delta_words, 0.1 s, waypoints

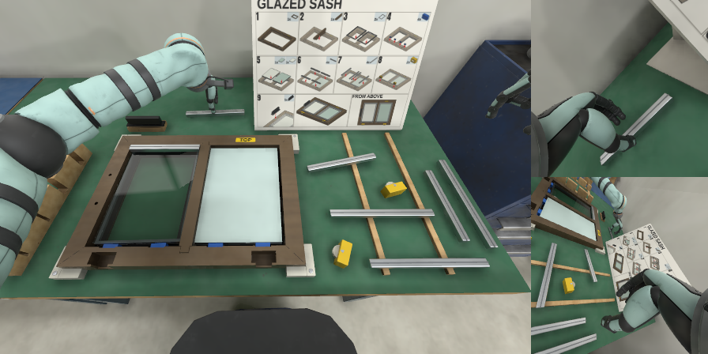R 397 229 267, 0 100 0, -72 0 69, 25, tips 13 13 104, 13 65 106, 5 37 62. L -148 393 516, 0 100 0, 7 0 -100, 30, tips 13 -18 105, 18 -60 105, 3 -60 105. Base. Camera 429, 0 83 56, 100 0 0

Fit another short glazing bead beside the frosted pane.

R right 0 tipaway 0 open 1t500500500i500501500m500500499 L right 2 down 19 close 1t500498500i500501500m500501500 B500499500
